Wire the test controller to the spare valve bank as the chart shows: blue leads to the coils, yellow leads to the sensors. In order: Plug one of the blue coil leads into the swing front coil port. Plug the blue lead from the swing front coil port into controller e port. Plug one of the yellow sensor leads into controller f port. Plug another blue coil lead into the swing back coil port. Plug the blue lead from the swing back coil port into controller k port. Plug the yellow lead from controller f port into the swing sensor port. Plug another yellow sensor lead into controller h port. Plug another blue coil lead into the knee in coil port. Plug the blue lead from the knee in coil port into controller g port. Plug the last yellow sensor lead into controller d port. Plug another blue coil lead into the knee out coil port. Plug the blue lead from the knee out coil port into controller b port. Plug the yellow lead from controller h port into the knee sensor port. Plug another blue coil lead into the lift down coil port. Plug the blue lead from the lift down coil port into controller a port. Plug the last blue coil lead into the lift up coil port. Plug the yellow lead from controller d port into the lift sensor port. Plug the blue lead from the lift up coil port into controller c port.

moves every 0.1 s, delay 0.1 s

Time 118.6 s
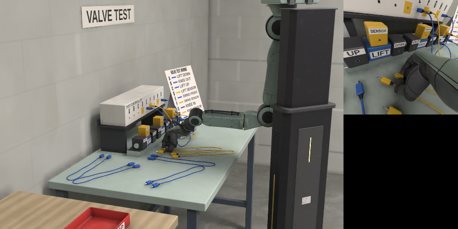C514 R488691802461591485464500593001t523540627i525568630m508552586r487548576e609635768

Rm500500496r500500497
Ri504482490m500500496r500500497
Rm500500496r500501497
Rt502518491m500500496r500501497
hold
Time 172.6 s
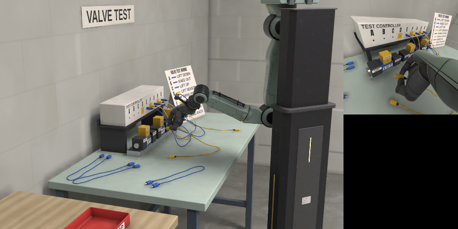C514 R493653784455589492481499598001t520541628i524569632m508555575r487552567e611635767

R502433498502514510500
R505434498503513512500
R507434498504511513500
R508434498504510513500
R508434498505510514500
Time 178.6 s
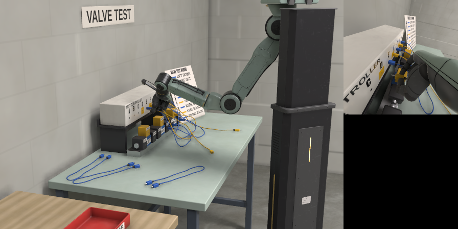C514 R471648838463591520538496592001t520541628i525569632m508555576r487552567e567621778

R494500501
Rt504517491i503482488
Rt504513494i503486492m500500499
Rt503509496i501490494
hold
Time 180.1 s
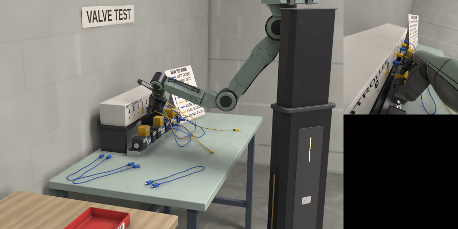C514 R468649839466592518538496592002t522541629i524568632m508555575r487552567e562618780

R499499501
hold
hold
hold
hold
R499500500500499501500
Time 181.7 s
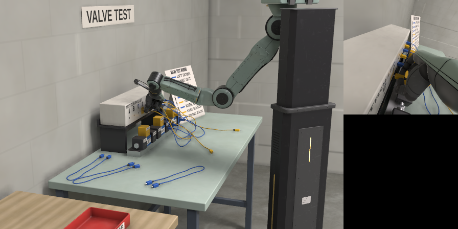C514 R464648841466592518537496593001t521541628i525569632m508555576r487552567e558615781

Rt503518490i503482488
Rt503519490i503481488
Rt504519490
hold
hold
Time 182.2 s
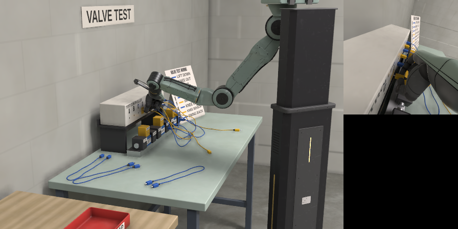C514 R464648841466592518537496593001t520542628i525569632m508555576r487552567e558615781

hold
R497500498500505499500
R495500497499508499500
R492499498499506499500
R492500500
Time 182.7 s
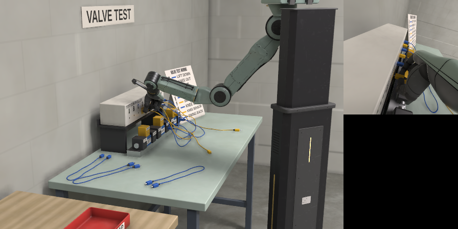C514 R463648840468593520544496590001t521542628i525569632m508555576r487552567e555613781

R491498500
R490498499
R489500499
R490501500
R492501501
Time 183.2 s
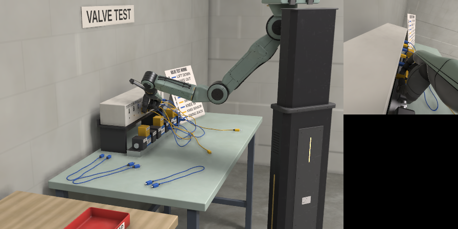C514 R461648840469593520546496589000t518543628i525570632m508555576r487552567e551610781

R494501503
R495499503500499500500
R496497501
R494496500
R493496499
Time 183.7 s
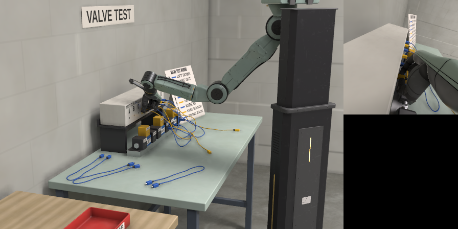C514 R461648841469593520545496589000t518543628i525569632m508555576r487552567e551610782

R493497499
R492499500
hold
hold
hold
R497500500t504509496i502489494
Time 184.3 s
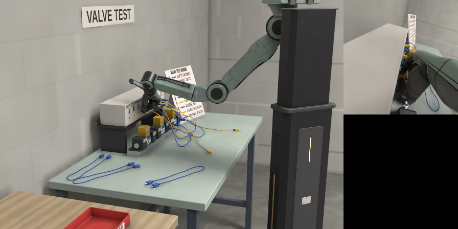C514 R461648841469593520546496589000t518543628i525570632m508555576r487552567e551610782

R501500500t501500500i500499500
R501500500t500499500i500501500
R501500500
R502498499t500499500i500501500
R503496498t500499500
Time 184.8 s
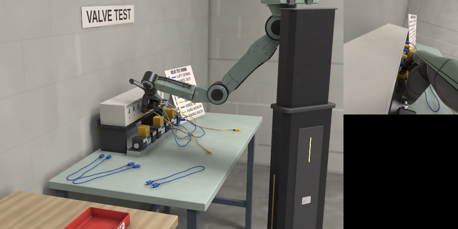C514 R461648841468593520545496589003t518541628i525571633m508555576r487552567e552611782

R505491496t500495500i499505499m500500501r500500501
R506487494t502495500i499507498m500499506r500498505
R508485492t503497501i499505498m500499507r500496508
R510486492t503500501i500500499m500500507r500497508
R509490494m499500507r500499507
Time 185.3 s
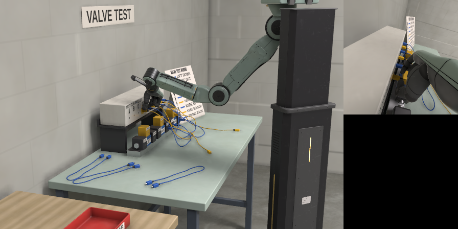C514 R464643838468593520545496589010t520536628i524578631m508553581r487550572e554612780

R507494496i500498500m499499506
R504498498m500499504r500500503
hold
Rm500500501
hold
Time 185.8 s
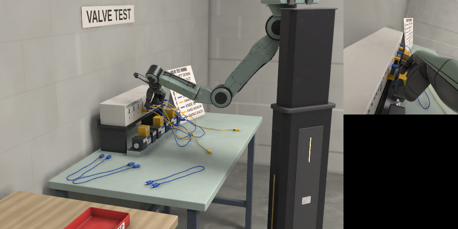C514 R467640836468593520545496589008t522537629i524576631m508553589r487548580e556614779

hold
R505494495500499500500t501498500i500502500
R509491487500497500500
R510497472500492501500
R509505458500487501500t500499500
R507513449500484501500
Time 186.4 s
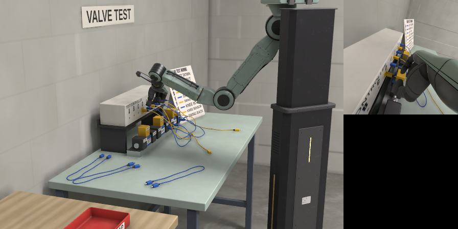C514 R470638830467593517539497592010t523536629i524578631m508553589r487548580e560618776

R505519446500483501500
R504522445500483501500
R503522445499482501500
R503522445499482501500
R504521445499482501500
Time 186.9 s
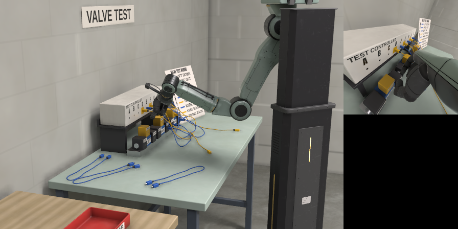C514 R472648799461592506508497600011t522535629i524578631m508553589r487548580e577627766

R504520445498482501500
R504520445498482501500
R505519445498482501500
R506517444498482500500
R506516444499482500500
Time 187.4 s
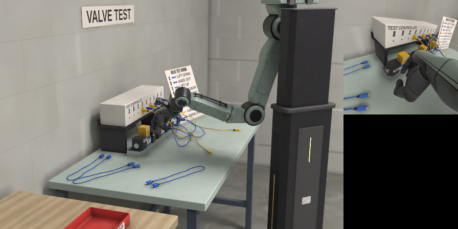C514 R474659768460591491474498597011t522535629i524578631m508553589r487548580e590631761

R506516443498481500500
R506515443498481500500
R506514444499481500500
R505515444499481500500
R505516443498482500500
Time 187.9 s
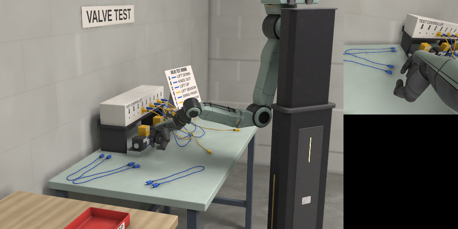C514 R478667735466591478442499582011t522535629i524578631m508553589r487548580e596633758

R504516444498482500500
R502517447499483500500
R500518456499487500500
R498518466499490500500
R498516479499494500500
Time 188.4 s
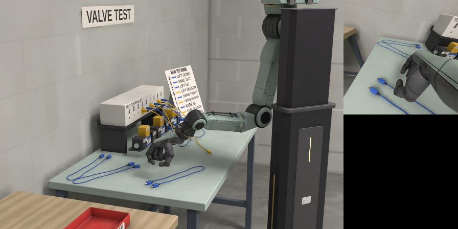C514 R480676706475591468420499560011t522535629i524578631m508553589r487548580e594632754

R497512489
R498506496499499500500
R499502499
hold
R500500501
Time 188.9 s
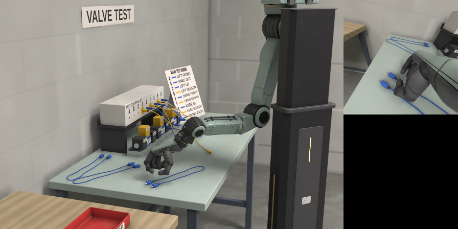C514 R479682699477591465416500555011t522535629i524578631m508553589r487548580e592631752

hold
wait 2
R498502499
R496505498
R495509497
R495511497
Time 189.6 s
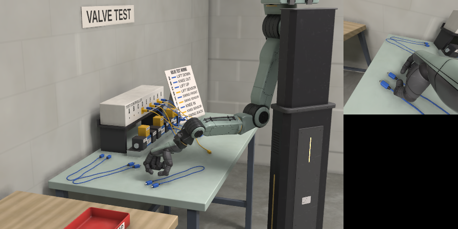C514 R478683699477591465416500555011t522535629i524578631m508553589r487548580e592631751

R496511498499499501500
R498511499
R499510499500500500500
R497506497
R495504495
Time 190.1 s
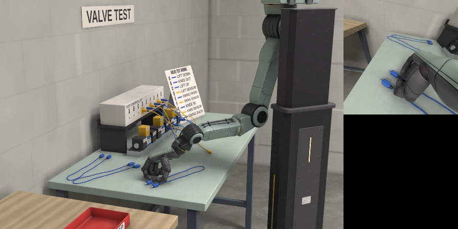C514 R476689698477591465416500554011t522535629i524578631m508553589r487548580e590630750

R494502494
R493501494
R494501495
R497502497
R499503499
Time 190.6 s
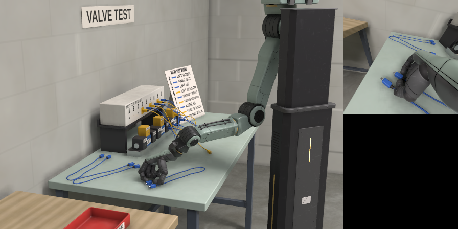C514 R473691695477591465416500554011t522535629i524578631m508553589r487548580e586628748

hold
Ri499500500
hold
hold
Rt499499501
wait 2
Rt499503500i500497500
Rt500504500i501495500
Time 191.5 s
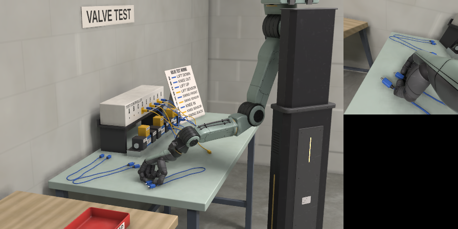C514 R473691695477591465416500554011t522535628i523577630m508553589r487548580e585628747

hold
Ri501495500
Ri500495500
Rt499502500i500495500
Rt500501499i501497498
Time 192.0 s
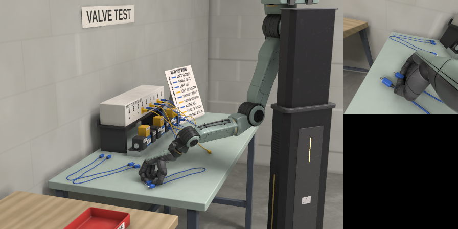C514 R473691694477591465416500554004t523539628i524571631m508553589r487548580e585628747

Rt501510496i502490495m500500497r500500497
Rt501517493i503484491m500500496r500500496
Rt502518492i503483490m500500496
Rt502518492m500500496r500500497
Ri502482490m500500496r500500497
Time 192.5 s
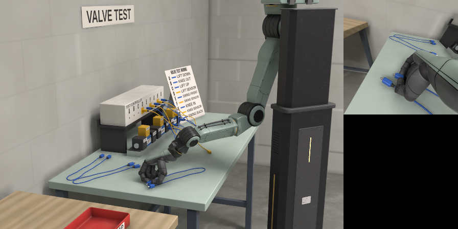C514 R473691694477591465416500554001t522541627i526569630m508553586r487548576e585628747

Rm500500496r500500497
Rt503518491i503482489m500500496r500501497
Rt503519491i503481489m500500496r500501497
hold
Rm500501497r500501497
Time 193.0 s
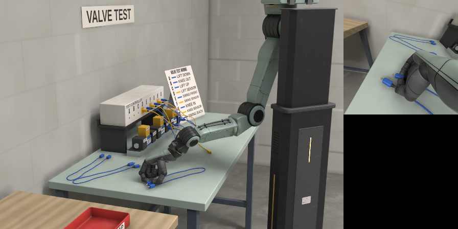C514 R473691694477591465416500554001t522541628i525568631m508553579r487549571e585628747

R501498502
R501489504500501500500
R502479515500505500500i503482489r500502499
R506473532500509500500t503514494i502486491m500501499r500501498
R510476547500513500500t503510496i502489493m500501498r500501498
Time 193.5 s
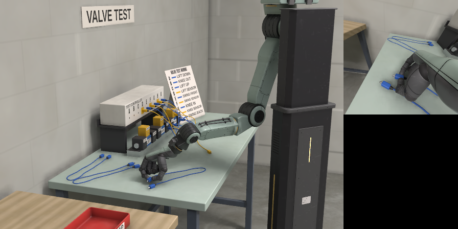C514 R473686698476591466418500557001t520541628i525568632m508554576r487551568e587629749

R511484556500517500500t503512495i502487492m500500499
R511492561500518499500t503514494i501485491r499500500
R510496562500518499500t503516493i503484490m500500501
R510498563501519500500t504518491i504482488r500500501
R510499563501519500500t504520490i504480487
